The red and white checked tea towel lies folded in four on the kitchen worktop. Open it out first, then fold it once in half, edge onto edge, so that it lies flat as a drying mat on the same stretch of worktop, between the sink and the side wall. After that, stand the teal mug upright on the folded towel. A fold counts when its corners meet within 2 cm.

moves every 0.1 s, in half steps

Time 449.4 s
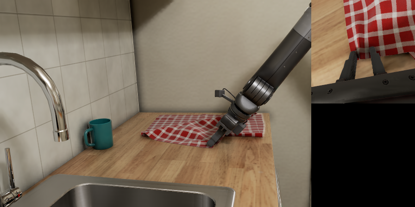C512 R541590501445576533552500585030e645476480

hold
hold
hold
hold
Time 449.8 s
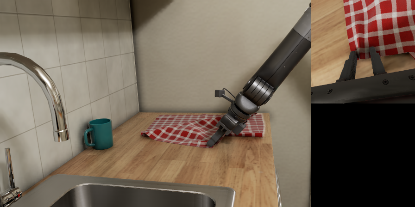C512 R541590501445576533552500585030e645476480

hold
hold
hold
R500504500500500500490
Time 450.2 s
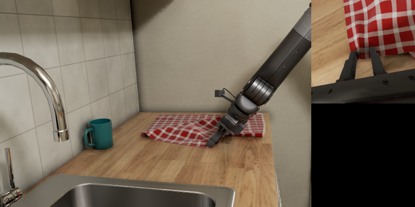C512 R541590501445576533552500585030e645476480

hold
hold
hold
hold
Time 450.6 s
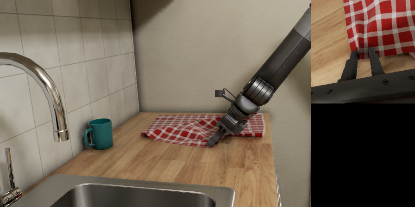C512 R541590501445576534552500585022e645476480

hold
R502504500500500498497
hold
R500504500498500500491
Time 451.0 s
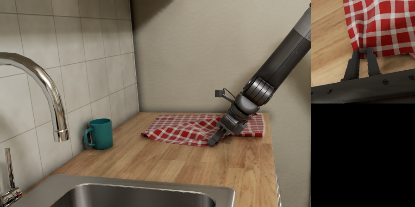C512 R541590501445576534552500585014e645476480

hold
hold
hold
hold
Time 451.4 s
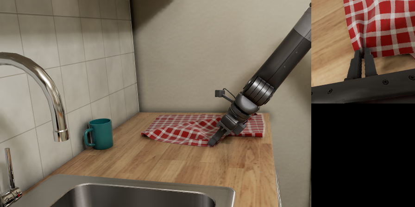C512 R541590501445576533552501585009e645476480

hold
hold
hold
hold
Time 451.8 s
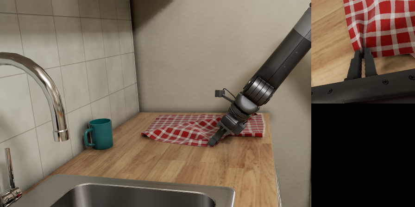C512 R541590501445576533552501585009e645476480

hold
hold
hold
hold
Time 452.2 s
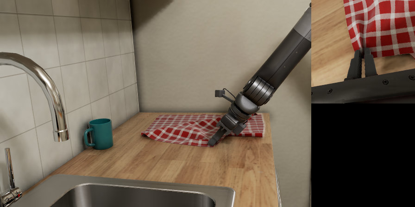C512 R541590501445576533552501585009e645476480

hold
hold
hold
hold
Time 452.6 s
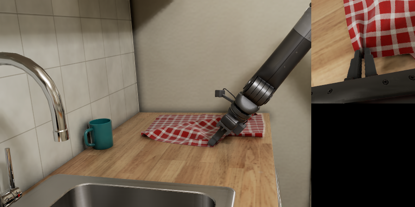C512 R541590501445576533552501585009e645476480

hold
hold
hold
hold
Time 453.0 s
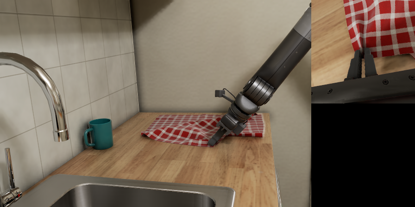C512 R541590501445576533552501585009e645476480

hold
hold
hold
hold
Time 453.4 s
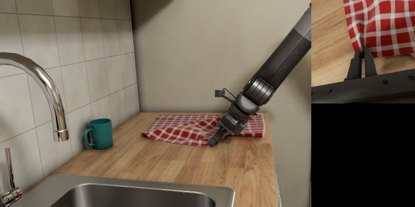C512 R541590501445576533552501585009e645476480

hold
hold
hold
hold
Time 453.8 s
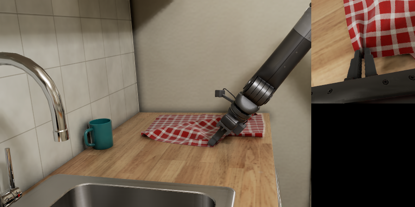C512 R541590501445576533552501585009e645476480

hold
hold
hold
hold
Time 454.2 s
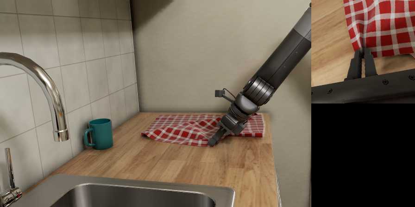C512 R541590501445576533552501585009e645476480

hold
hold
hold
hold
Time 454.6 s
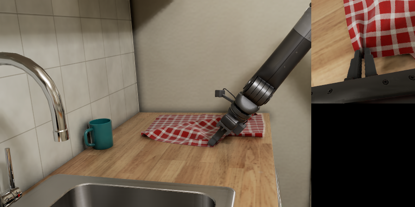C512 R541590501445576533552501585009e645476480

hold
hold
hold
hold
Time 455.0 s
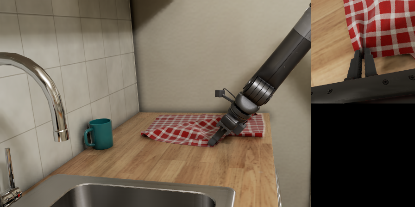C512 R541590501445576533552501585009e645476480

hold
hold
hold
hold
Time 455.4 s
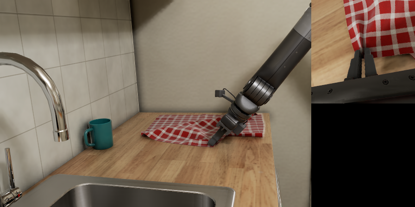C512 R541590501445576533552501585009e645476480

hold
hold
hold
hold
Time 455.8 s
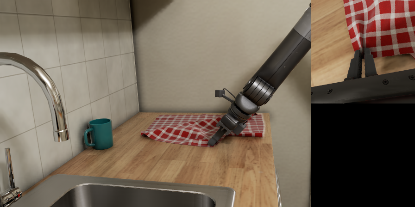C512 R541590501445576533552501585009e645476480

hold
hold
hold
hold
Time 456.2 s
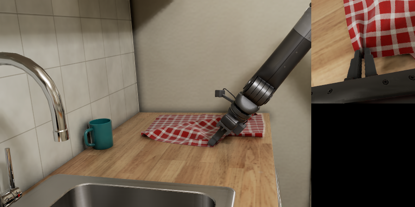C512 R541590501445576533552501585009e645476480

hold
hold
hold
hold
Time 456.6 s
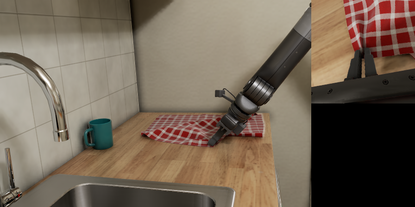C512 R541590501445576533552501585009e645476480

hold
R502502500
R502500500
R500500502500500498495
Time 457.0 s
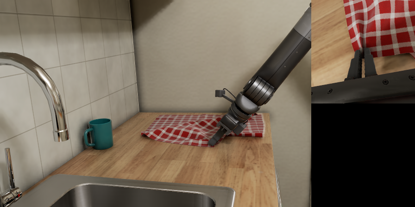C512 R542590501445577533552500585008e646476480

R500500502
R500500500500500500500
hold
hold
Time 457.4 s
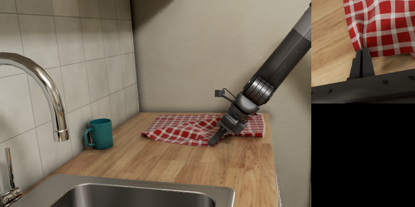C512 R541590501445577533552500585002e646476480

hold
hold
hold
R508476489498502500500
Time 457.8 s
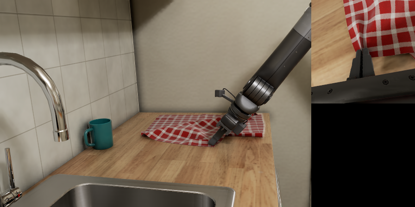C512 R542590501445577533552500585002e646476480

R516452478
R523434473498504500500
R524432478496506499500
R528424488494506499500
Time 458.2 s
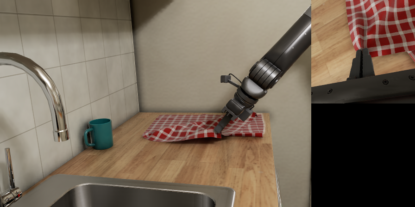C512 R546577496446578533555502584002e655471485

R530420505494508499500
R527424531494510499500
R521436558492510499500
R512454579490510498500
